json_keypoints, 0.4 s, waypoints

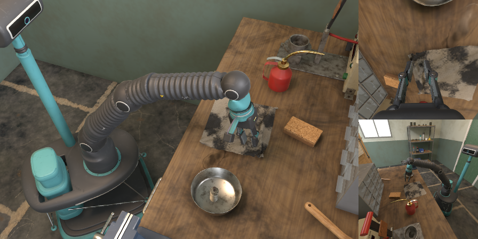R 530 -445 895, 19 -18 -96, -61 75 -26, 26. Camera 135 -962 1804, 19 59 -78, 93 -37 -5
{"arm": {"points": [507.0, -422.8, 1010.7, 543.9, -462.1, 901.0, 515.9, -427.6, 888.9]}}

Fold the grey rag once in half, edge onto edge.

{"arm": {"points": [483.6, -397.7, 1041.6, 516.7, -433.2, 929.4, 488.4, -398.3, 919.5]}}
